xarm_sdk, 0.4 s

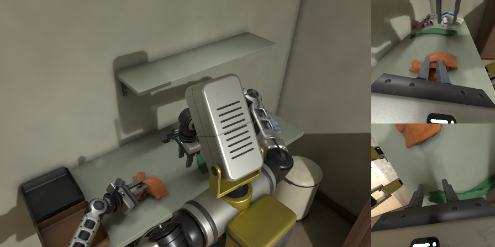R 348 -81 101, 11 1 -99, 98 -16 11, 45. L 380 102 60, 20 -94 -28, -91 -8 -40, 17. Base. Camera -303 468 917, 61 -52 -60, -65 -76 0
right.set_servo_cartesian([347.8, -80.7, 100.9, 173.6, -1.4, 81.1])
right.set_gripper_position(348)
left.set_servo_cartesian([380.3, 101.9, 59.9, -124.3, -60.7, -137.1])
left.set_gripper_position(135)
base.move(0.0, 0.0, 0.0)

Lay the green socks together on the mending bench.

right.set_servo_cartesian([328.7, -132.2, 79.4, 174.5, -0.4, 66.3])
right.set_gripper_position(325)
left.set_servo_cartesian([380.2, 101.8, 59.8, -124.3, -60.7, -137.1])
